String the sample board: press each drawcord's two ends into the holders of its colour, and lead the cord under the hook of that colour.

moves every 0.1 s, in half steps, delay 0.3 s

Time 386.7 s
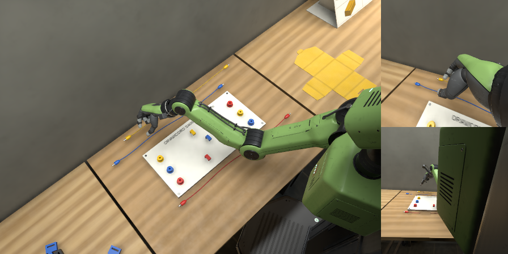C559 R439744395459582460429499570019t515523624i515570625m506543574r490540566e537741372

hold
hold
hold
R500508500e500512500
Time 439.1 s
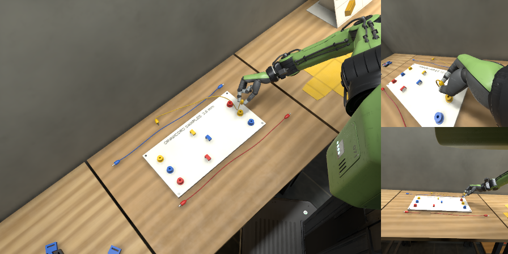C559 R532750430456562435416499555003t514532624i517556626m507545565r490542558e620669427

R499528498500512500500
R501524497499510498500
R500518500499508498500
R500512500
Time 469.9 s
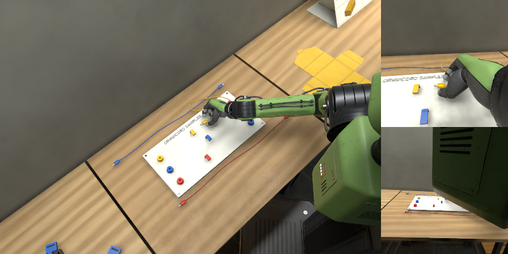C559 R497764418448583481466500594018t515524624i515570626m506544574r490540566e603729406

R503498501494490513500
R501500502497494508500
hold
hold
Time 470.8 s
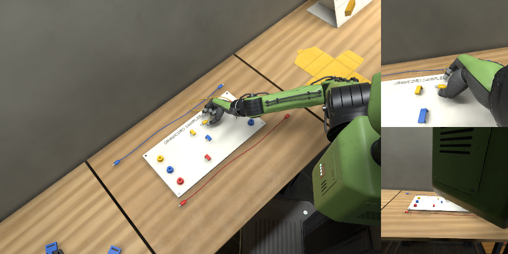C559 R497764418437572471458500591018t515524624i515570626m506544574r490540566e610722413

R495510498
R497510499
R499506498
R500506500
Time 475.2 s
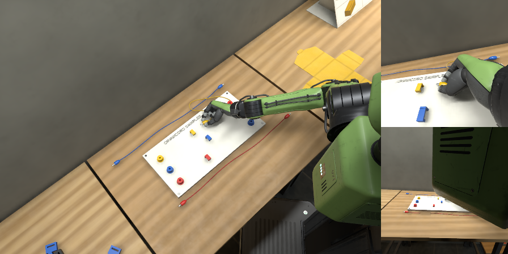C559 R496768418435568466454501589006t517531625i516558626m507544566r490540558e610723411

Rt498495500i499508500m500500504r500500504
Rt499503500i500501500m500500503r500500503
R500500500503502497500t500511499i501491499m499500500r500500499
R500498500503506492500t501518497i502484498m500500497r500500497
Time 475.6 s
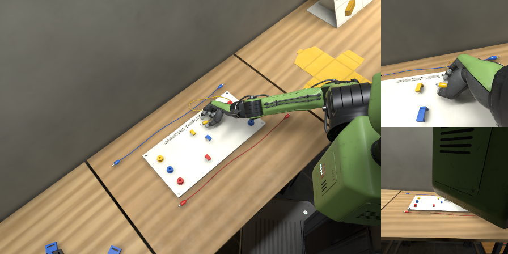C559 R496768418435568466454501589019t516523624i515570624m507543572r490540564e610724411

R499498498505508490500t500517496i502484497
R499498496506508487500t500512497i501489497m500500497r500500497
R499498496506506489500t498489502i498509502m500500502r500500503
R499500498505504490500t499487503i498510503m500501503r500500504
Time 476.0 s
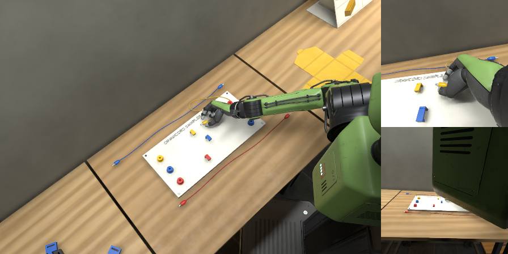C559 R496768418437571469457501590002t516535622i516560623m506543571r490540563e609725410

Rt499486503i498511503
R500504500501500497500i499506501m500500502
R501506502
hold
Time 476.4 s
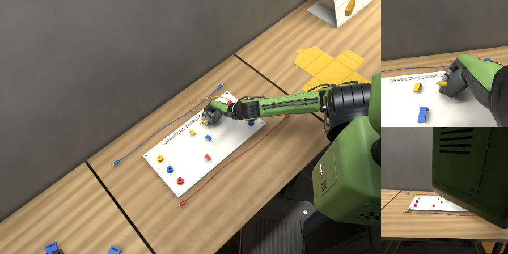C559 R496767418441577474461501592013t516527624i515566625m507544572r490540565e607727408

Rt498498500m500500501
Rt497499500
Rt498505500i500496500
Rt498507500i500494500
Rt499508499
R499506503t498508499i500493499
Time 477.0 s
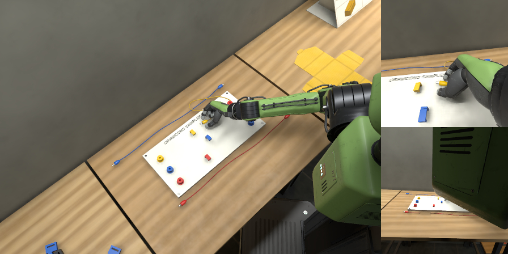C559 R496767417442577475460500592018t516524625i515569626m507543574r490540566e607727408

Rt498507499i500493499
Ri501493500
Rt499505500i501495500
Rt499502499i501498499
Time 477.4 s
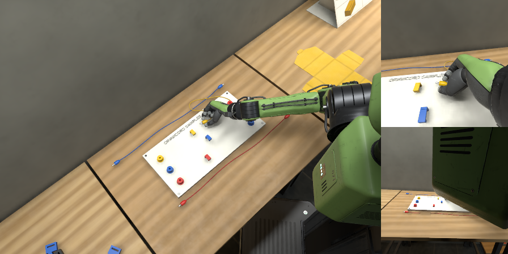C559 R496767418442577475460500592007t516531625i515562626m507543574r490540566e607727408

Rt499507497i501493497m500500498r500500498
Rt500513495i502488495m500500497r500500497
Rt500514495i502487495m500500497
Rt499513496m500500497r500500497
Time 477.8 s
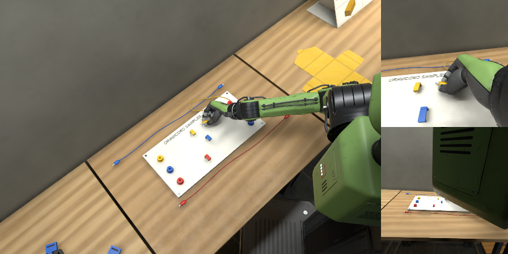C559 R496768418442577475461500592003t517533625i516559626m507544574r490540566e607727408

Rm500500497r500500497
R498498501m500500497
R496480500502502499500m500500497r500500497
R490458497503502501500t500511497i501490497m500500497
R488442492505500502500t501506498i500494498m500500497r500501497
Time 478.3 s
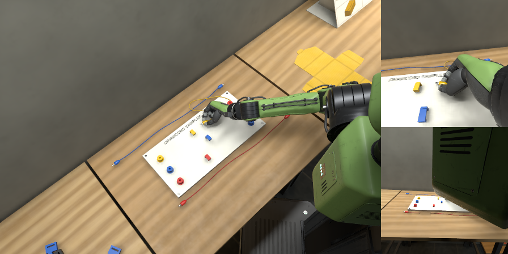C559 R496768417442577475461500592001t517535624i517558625m507544570r490540562e607727408

R485438489509498501500t501505499i500496499m500500497
R480436488515496499500m500501498r500501499
R476434488518492497500r500501500
R473432487522490496500
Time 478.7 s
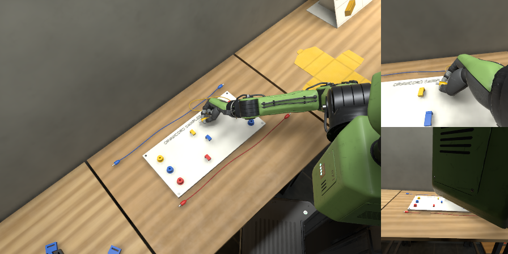C559 R494758417441578478461497592002t516534624i516558625m507544566r490541558e604726411

R473432487525488493500
R474436488527486492500
R476440488526484490500
R476444488528482489500
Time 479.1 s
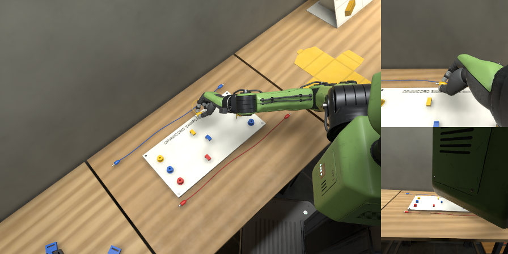C559 R490745414444581484457487589003t516534624i516558625m507545564r490542557e598727411

R475444486528482489500
R477448485525482488500
R477450485525480488500
R476450483527478487500t501507498i501494498m500500501
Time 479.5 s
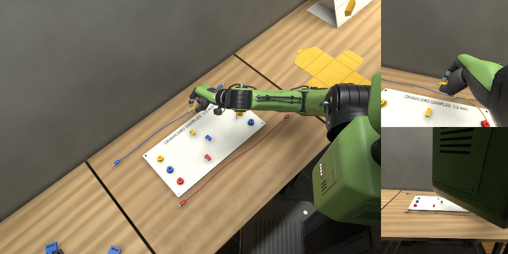C559 R485732412451587495445473579003t516534624i516558625m507545564r490542557e587730408

R478450483527478486500
R480450482525478486500
R480452482524478489500
R482454481524478489500
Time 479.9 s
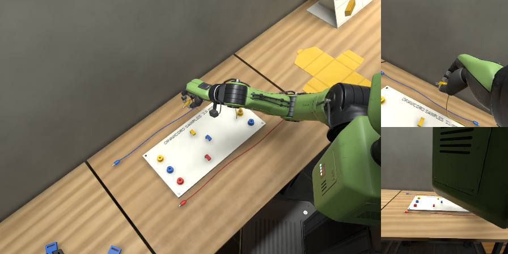C559 R479719408461592508429464561003t516534624i516558625m507545565r490542557e570732402

R482454481524478489500
R484454480524478489500
R484454480524478489500
R486456480522478491500
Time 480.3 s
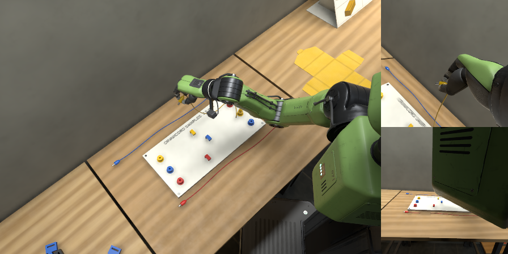C559 R475710405466592518419462544002t516534624i516558625m507545565r490542557e560731398

R486458480521478492500
R488460481521480492500
R489462483519480495500
R490464485519482495500
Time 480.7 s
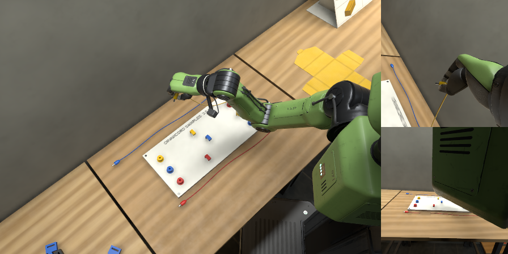C559 R471698400470590530409463520002t516534624i516558625m507545565r490542557e545727391

R492464484518482495500
R492468484516484496500
R492472486516486496500
R496482491509492496500
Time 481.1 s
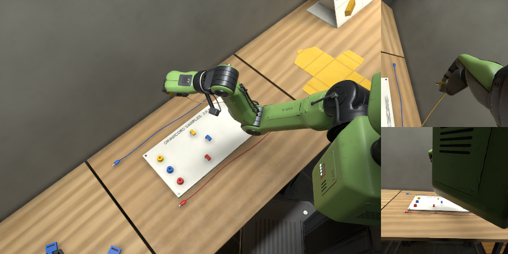C559 R469690397469587539406466501002t516534624i516558625m507545565r490542557e536723386

hold
R500500500500500500500t502506498
hold
hold
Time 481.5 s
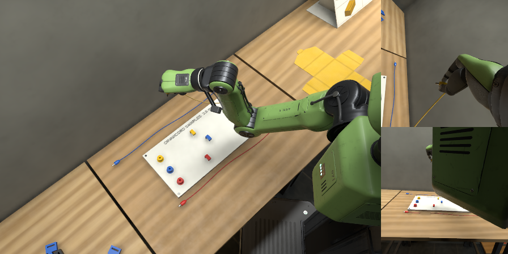C559 R467685394468584544406469491002t516534624i516558625m507545565r490542557e533721384

hold
hold
hold
hold
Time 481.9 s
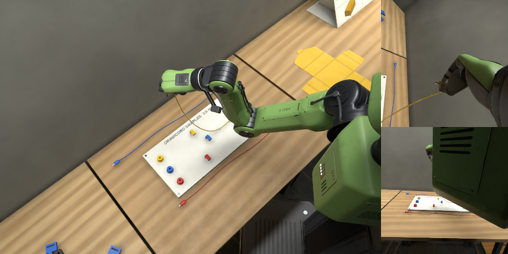C559 R467685394468584544406469491002t518534624i516558625m507545565r490542557e533721384

hold
hold
hold
hold
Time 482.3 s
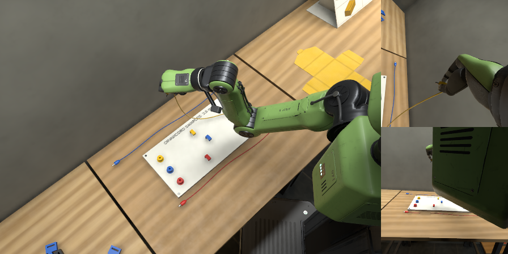C559 R467685394468584544406469491002t518534624i516558625m507545565r490542557e533721384

hold
hold
hold
Rt499506499
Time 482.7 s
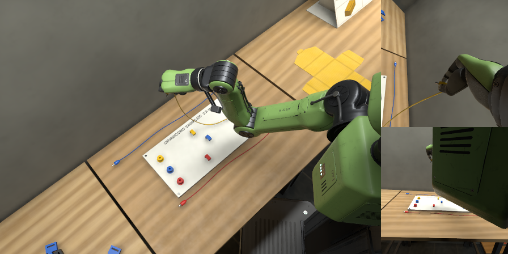C559 R467685394468584544406469491002t518534624i516558625m507545565r490542557e533721384

hold
hold
hold
hold
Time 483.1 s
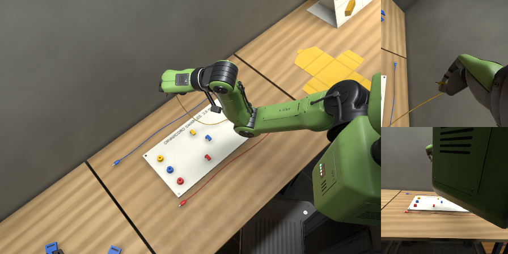C559 R467685394468584544406469491003t518534624i516558625m507545565r490542557e533721384

hold
hold
hold
hold
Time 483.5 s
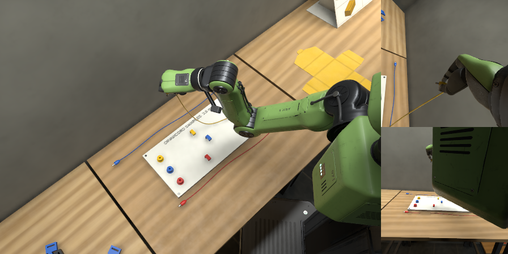C559 R467685394468584544406469491002t517534625i516558625m507545565r490542557e533721384

hold
hold
hold
hold
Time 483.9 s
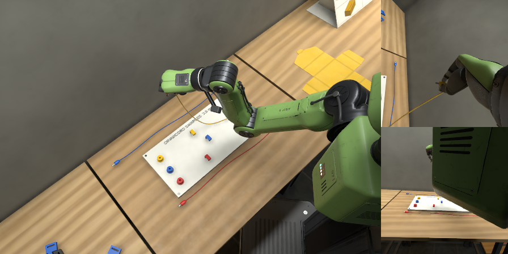C559 R467685394468584544406469491002t517534625i516558625m507545565r490542557e533721384

hold
R497506493504494499500
R494514485509490496500
R494520479511486496500
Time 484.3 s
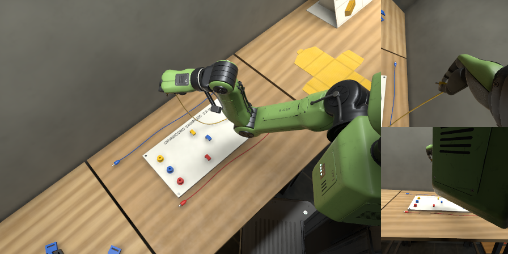C559 R467685394468584544406469491002t517534625i516558625m507545565r490542557e533721384

R493522477514482497500
R492526473516480496500
R490530469518478495500
R486534465519476495500
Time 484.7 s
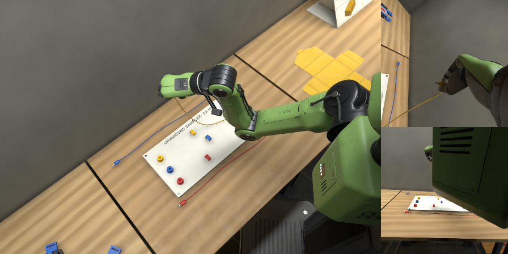C559 R466688391466582546406472480002t517534625i516558625m507545565r490542557e534724380

R486538463520474497500
R485544461522474496500
R484550459523472498500
R484554459521474498500
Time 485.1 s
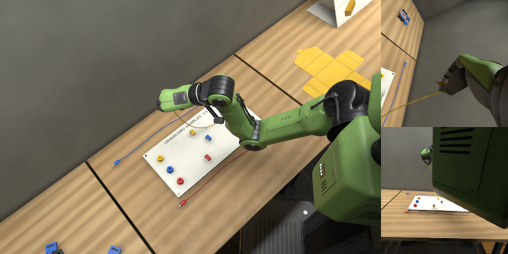C559 R463695384460576551410479461002t517534625i516558625m507545565r490542557e538729371

R486556463519478499500
R485560467515482501500
R485564472513484501500
R486566475509488501500
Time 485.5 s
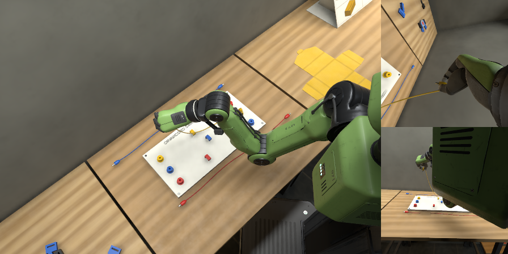C559 R460706375451568554420489442002t517534625i516558625m507545565r490542557e546735361

R488566481504492500500
R489564487503496501500
R488564492
R492562495498502501500
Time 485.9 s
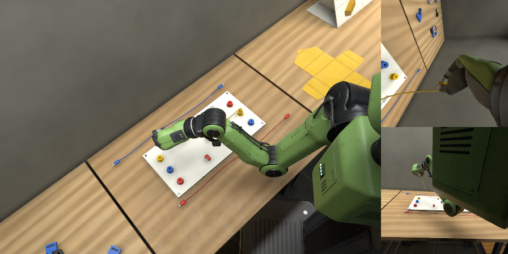C559 R457720369446563555426494433002t517534625i516558625m507545565r490542557e555739354

R493560498
R493556503498502501500
R491552505498502501500
R490546506500502500500
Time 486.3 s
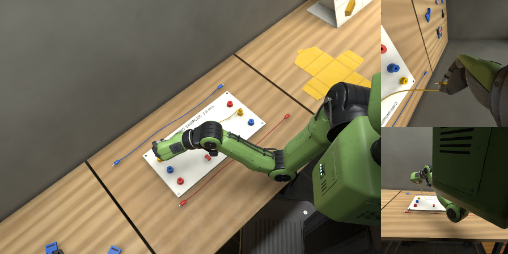C559 R454734368445563555426494433002t517534625i516558625m507545565r490542557e561742352

R488540509500502500500t501507498
R489532511
R491524510500502500500
R496512506
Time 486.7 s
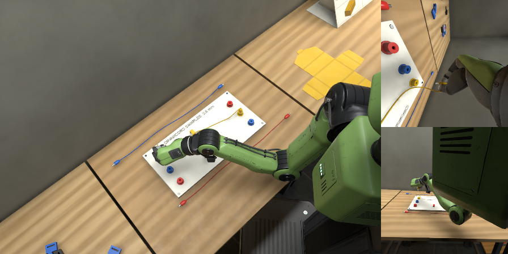C559 R453744369446563556425494434002t517534625i516558625m507545565r490542557e563742354

hold
R500500500
hold
hold
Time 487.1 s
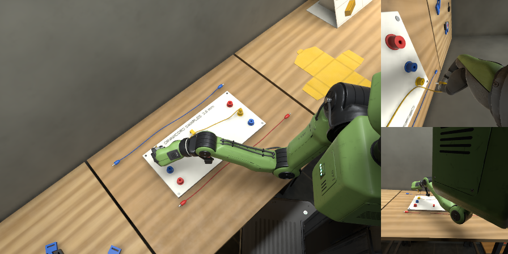C559 R451750371447563556424494435002t517534625i516558625m507545565r490542557e563742355

hold
R499506498505496496500
R499514498510494494500
R499520498
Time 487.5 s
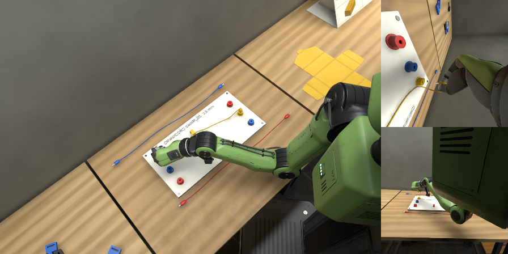C559 R451750371447563556424494435002t517534625i516558625m507545565r490542557e563742355

R502524499
R502524499
R503522501
R501520502
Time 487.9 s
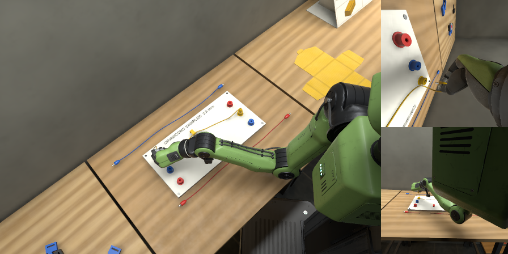C559 R450753371447562558426499433002t517535625i516558625m507545565r490542557e564742355

R500516500
R500508500
R502504499
hold
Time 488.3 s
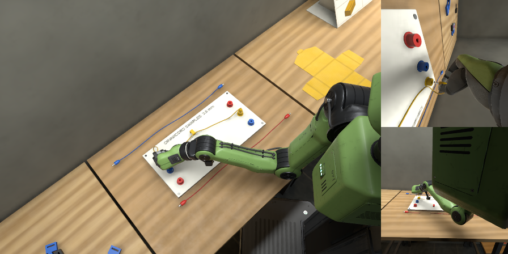C559 R451758371447562558426499433002t517535625i516558625m507545565r490542557e565743355

hold
hold
R500504500
R500506500
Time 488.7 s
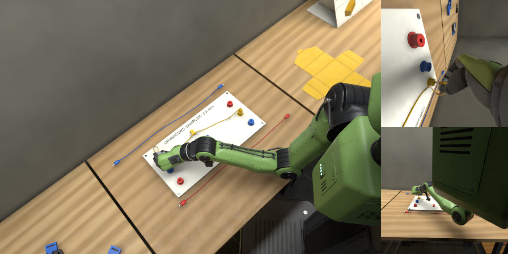C559 R451759371447562558425499433002t517535625i516558625m507545565r490542557e565743355

R500508500
R500506500
R500506500
hold
hold
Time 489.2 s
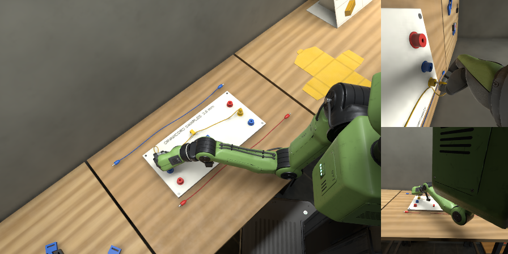C559 R451760371447562558425499433002t517535625i516558625m507545565r490542557e565743355

hold
hold
hold
hold
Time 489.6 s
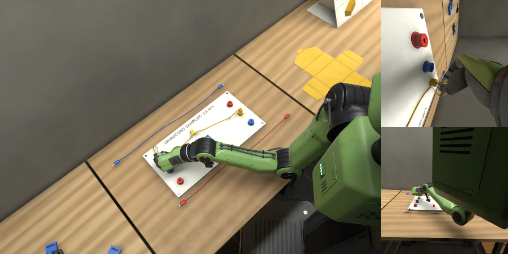C559 R451761371447562558425499433002t517535624i516558625m507545565r490542557e565743355

hold
R500502500
hold
R500504500
hold
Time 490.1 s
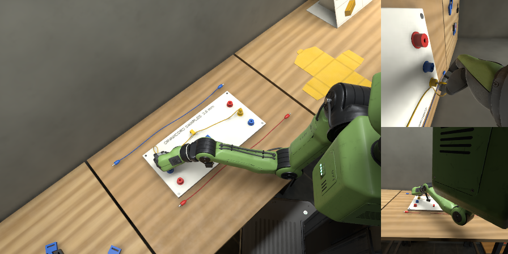C559 R451761371447562558425499433002t517535624i516558625m507545565r490542557e565743355

hold
R500502500t501508497i501493498m500500499
Rt501510497i501491498r500501499
Rt501513496i502488496
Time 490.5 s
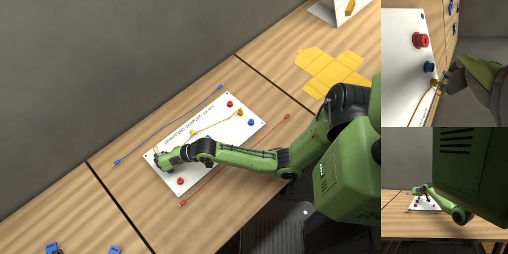C559 R451761371447562558425499433002t517535624i516558625m507545565r490542557e566743355

Rt502519493i504480492
R502502499t503523490i505476489m500500499
Rt503523490i504476489
R502502499t500511496i500489495m500500499r500500499
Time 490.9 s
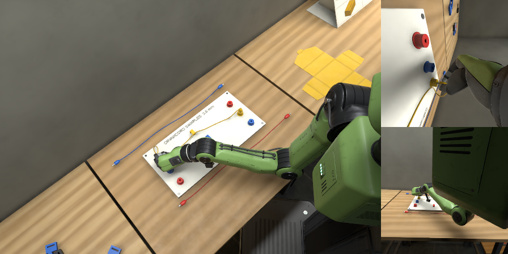C559 R451761371447562558425499433000t517536624i516558625m507545564r490543557e566743355

R500502500t500503499i501496499
R500502500t499499502i499507502m499499511r500497510
hold
hold
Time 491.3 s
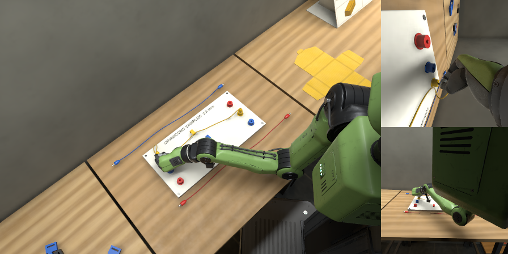C559 R452762371447562558425499433000t516542622i517552624m507545563r490543556e566743355

Rt500499500i500501500
Rt501508497i502490497m500500499r500500499
Rt501512495i502485495m500500498r500500497
Rt501507497i501491497r500500498
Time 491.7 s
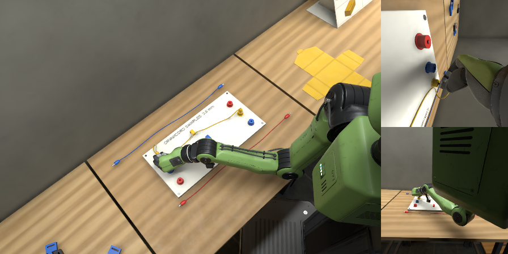C559 R452762371447562558425499433000t515541624i516558625m506544574r490540566e566743355

Rt500497500i500501500m500500501r500500501
Rt500491501i499506501
Rt500491501i499506501
Ri499505501
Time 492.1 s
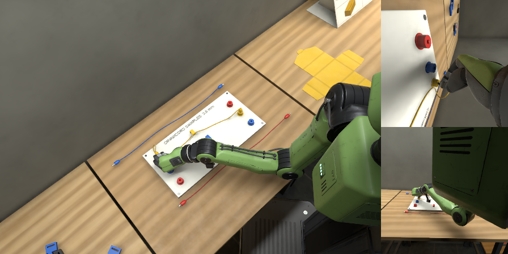C559 R452762371447562558425499433000t515542623i517554624m506544573r490540564e566743355

Rt499494501i499505501
Rt500496500
hold
Rt500499500i500501500
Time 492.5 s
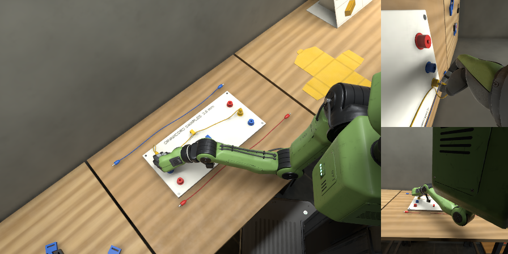C559 R452762371447562558425499433003t515534624i516559625m506544574r490540566e566743355

Rt500497500i500503499
hold
Rt500498500
hold
hold
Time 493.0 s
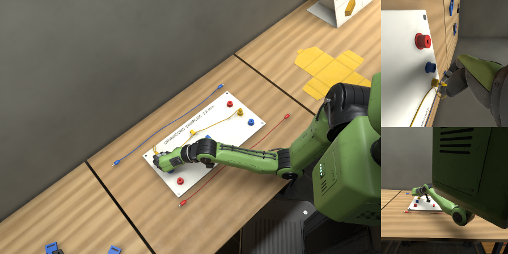C559 R452762371447562558425499433009t515529624i516563625m506544574r490540566e566743355

hold
R497500503494502496500
R495498504488506492500
R493496505485510489500
R492494507482512486500
